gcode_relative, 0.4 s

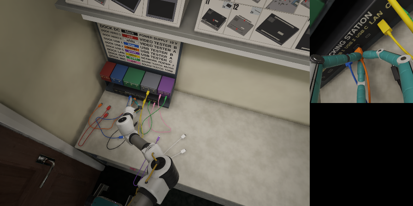R 784 1 49, 78 21 -59, -54 -26 -80, 6, tips 0 -6 199, 9 4 199, -11 6 199. Base. Camera 300 -313 1097, 44 15 -88, 34 -94 1

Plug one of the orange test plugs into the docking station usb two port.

G91 G1 X4.1 Y-0.1 Z-0.6 A0.0 B0.0 C0.0 S0.0
